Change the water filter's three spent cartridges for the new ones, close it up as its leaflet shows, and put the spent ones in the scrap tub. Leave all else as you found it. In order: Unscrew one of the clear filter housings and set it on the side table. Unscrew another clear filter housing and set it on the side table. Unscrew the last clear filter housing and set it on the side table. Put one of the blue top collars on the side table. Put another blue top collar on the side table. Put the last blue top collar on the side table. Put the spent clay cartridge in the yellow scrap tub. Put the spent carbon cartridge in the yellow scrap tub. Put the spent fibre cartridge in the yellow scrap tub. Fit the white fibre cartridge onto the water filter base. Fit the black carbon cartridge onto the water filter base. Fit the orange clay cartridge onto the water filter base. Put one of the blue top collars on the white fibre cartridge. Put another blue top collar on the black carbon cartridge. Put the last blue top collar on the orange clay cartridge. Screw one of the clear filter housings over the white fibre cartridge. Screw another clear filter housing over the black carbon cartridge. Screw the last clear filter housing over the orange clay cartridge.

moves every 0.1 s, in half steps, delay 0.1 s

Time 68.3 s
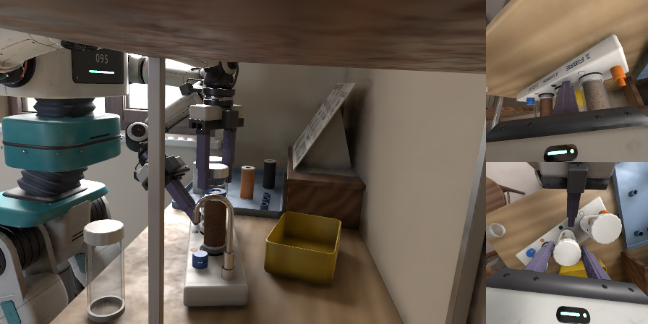C512 R487556446499600500568500574069e440478389 L479581455564567463550500587000e480499528

R500502503500568500500
R500500500500550500500
R500500500500534500500e499490501
R501500499500520500500
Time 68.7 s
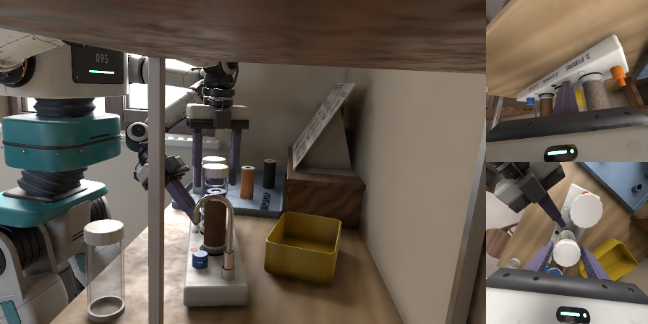C512 R487556447500600500595500530069e440477390 L479581455564567463550500587000e480499528

hold
hold
hold
hold
R500502500500500500460
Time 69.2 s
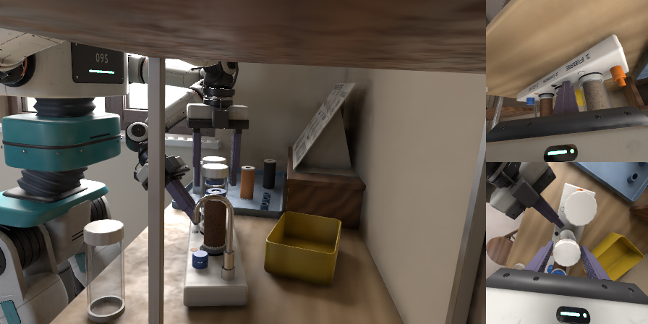C512 R487556447500600500598500521069e439475390 L479581455564567463550500587000e480499528

R500502500500500500460
R501502501500500500460
hold
R503500500500500500490
R503500500500500500490
R503500500500500500490
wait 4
R503500500500486500500
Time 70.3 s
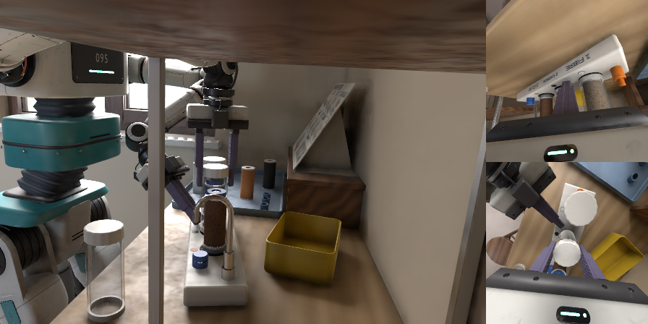C512 R487556447500600500598500521058e440476390 L479581455564567463550500587000e480499528

R503500500500470500500
R503500500500454500500
R503500500500440500500
R503500500500422500500e500504497
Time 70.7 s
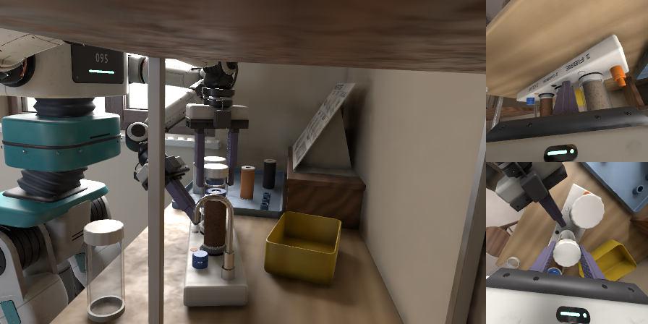C512 R487556447500600500591500541058e440477390 L479581455564567463550500587000e480499528

R503500500500410500500
R503500500500404500500
R503500500500402500500
R503500500500402500500e500506500
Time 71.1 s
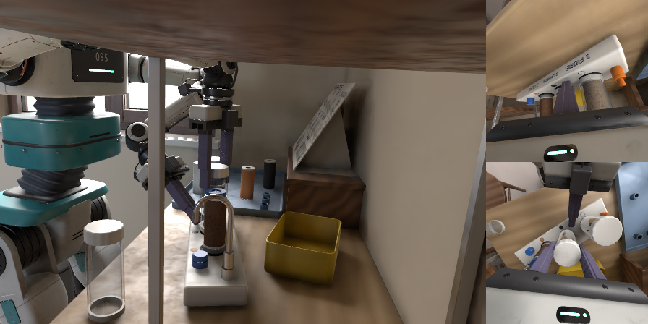C512 R487556447500600500549500587058e440478389 L479581455564567463550500587000e480498528

R503500500500402500500
R503500500500402500500
R503500500500402500500e503506500
R503500500500404500500
